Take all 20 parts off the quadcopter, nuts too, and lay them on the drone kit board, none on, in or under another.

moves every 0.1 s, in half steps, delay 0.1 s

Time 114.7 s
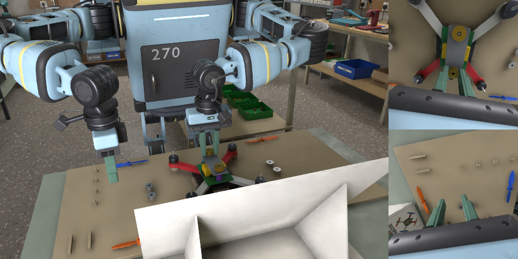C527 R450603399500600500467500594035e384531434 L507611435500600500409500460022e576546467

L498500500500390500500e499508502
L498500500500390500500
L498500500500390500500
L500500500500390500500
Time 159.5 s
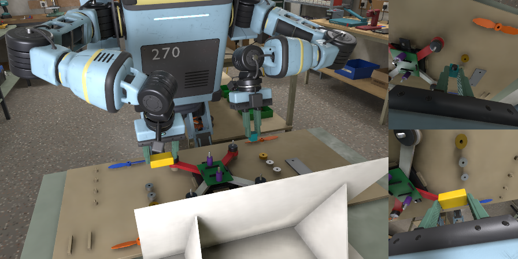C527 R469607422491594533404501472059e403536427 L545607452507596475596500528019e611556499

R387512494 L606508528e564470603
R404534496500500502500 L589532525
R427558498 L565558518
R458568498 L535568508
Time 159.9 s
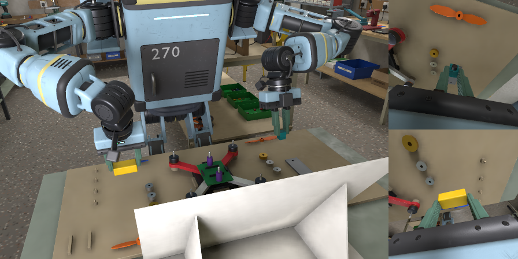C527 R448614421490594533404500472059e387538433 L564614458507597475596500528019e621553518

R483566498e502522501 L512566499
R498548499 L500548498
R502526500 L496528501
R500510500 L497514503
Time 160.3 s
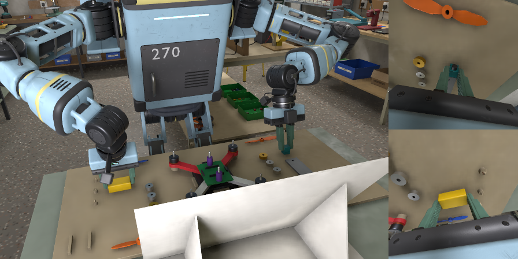C527 R446624420490594533404500472059e387541433 L565624457507596475596500528019e620557520

hold
hold
R500500498500500500500 L500500498500500500500
hold
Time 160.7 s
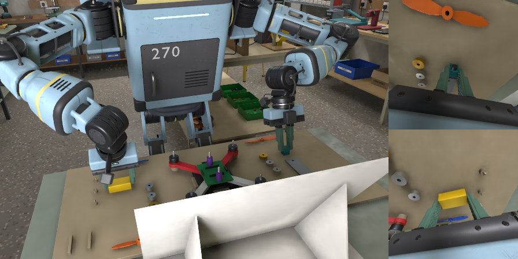C527 R446624420491594533404500472059e387542433 L565624457508596474596500528019e620557520

hold
hold
R502502500500500500514 L500500500500500500515
hold
hold
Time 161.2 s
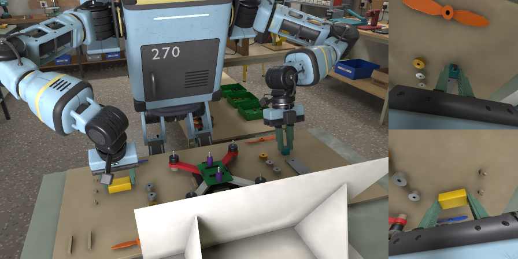C527 R446624420491594533404500472073e388542433 L565624457508596474596500528034e620557520

hold
R500498500
R499490502 L500490498
R497476505 L500476494502500501500
R501446504 L496450493
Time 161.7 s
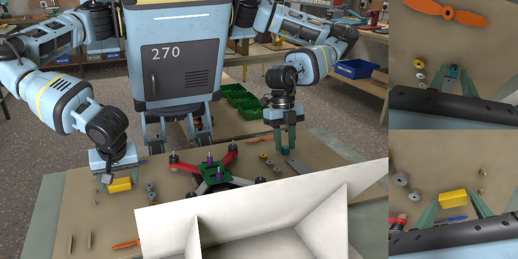C527 R446622420491594533404500472073e387540433 L565622457507596474596500528034e620556519

R508418500500500500460 L492424494500500500497
R538424496500500500460 L468424488500500500507
R575454493500500502464 L439448479e474496430
R601480493 L415472466e455510406
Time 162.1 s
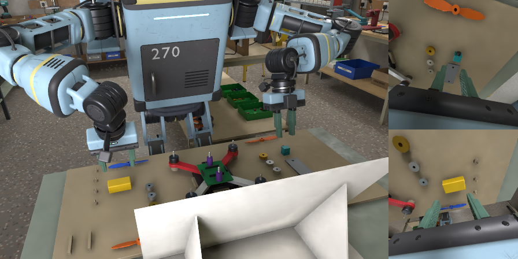C527 R451608420491594533404500472046e391535431 L560608455507597475596501528031e618553511

R612494494 L404490456e439520398
R616500495 L398498458e427524401
R616498495 L395498461e418522407
R616498493 L393498461e412518415
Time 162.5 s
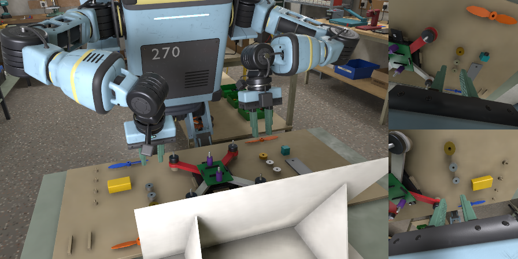C527 R476606419490594533404499472031e414536425 L539605446507597475596500528031e603557489

R615500491 L395500461e410514424
R613500491 L398498464e409510435
R607502491 L403498469e411506444
R587500492 L423498474
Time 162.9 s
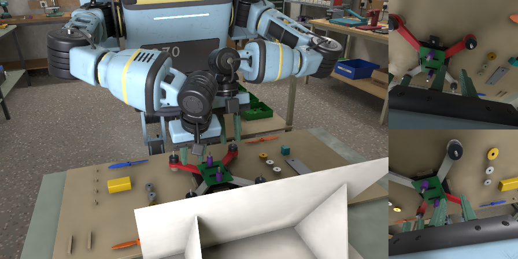C527 R501606417490594534404499472031e440538427 L516605437507597476596500528031e583559474

R559500495 L450500484
R531498494 L475498490
hold
hold
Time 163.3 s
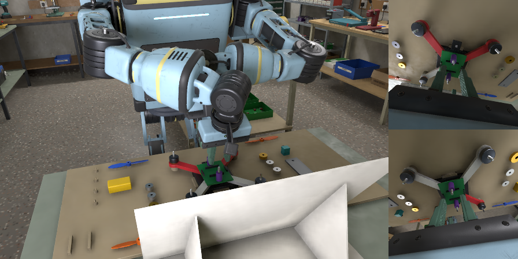C527 R512605416490594533404499472031e449539430 L507605434507597475596500528031e576560471

L500500500
hold
R500502500 L500504502
R500514498 L500514502
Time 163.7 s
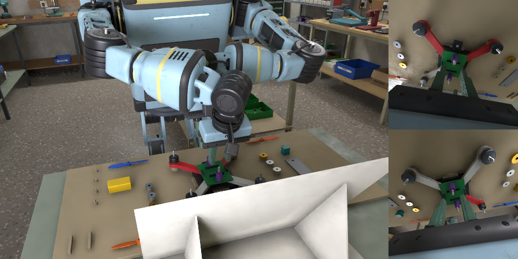C527 R512606416490594533404500472031e449539429 L507605434507597475596500528031e576560471

R500530498 L500528502
R502544500 L502542501
R502548501 L503548503
R500538502 L502538501
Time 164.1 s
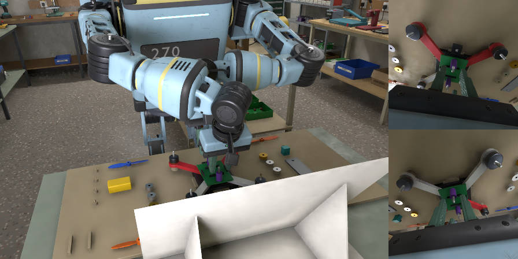C527 R513614416490594533404500472031e451544431 L507613435507597475596500528031e576564473

R500524500 L500522500
L500510500
hold
hold
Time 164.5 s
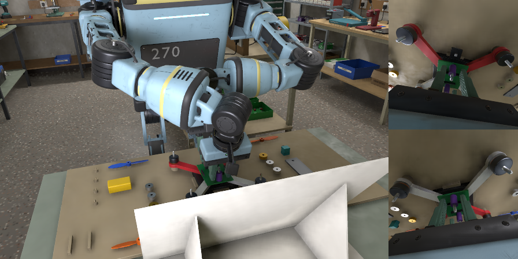C527 R513617416490594533404500472031e451546431 L507616435507597475596500528031e576565474

R500500500500498500476 L498500500500500500476
hold
hold
hold
R500498502 L500498500
